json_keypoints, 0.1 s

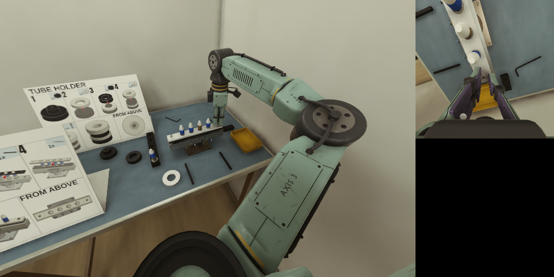R 723 -211 123, 0 0 -100, 98 -20 0, 15. Base. Head -16 43. Camera 236 -23 494, 70 -20 -68, -28 -96 0
{"arm": {"points": [723.1, -211.5, 243.0, 705.8, -207.6, 123.1, 740.1, -214.6, 123.0]}, "base": [0.0, 0.0, 0.000], "head": [-0.281, 0.749]}

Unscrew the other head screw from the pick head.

{"arm": {"points": [722.6, -212.5, 243.0, 709.6, -200.5, 123.1, 735.8, -223.7, 123.0]}}
